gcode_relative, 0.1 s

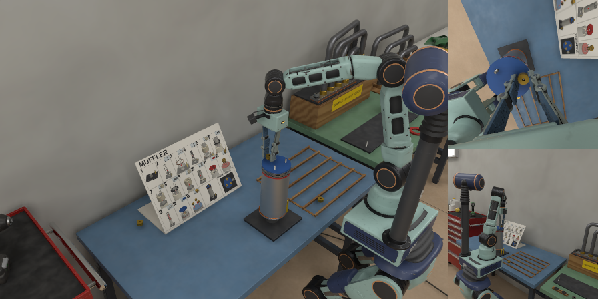R 391 238 312, 1 -1 -100, 100 -2 1, 23. Base. Camera -362 1169 1144, 60 -56 -57, -69 -73 0

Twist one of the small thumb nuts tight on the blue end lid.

G91 G1 X-0.1 Y-0.5 Z0.5 A0.0 B0.2 C-0.1 S42.7
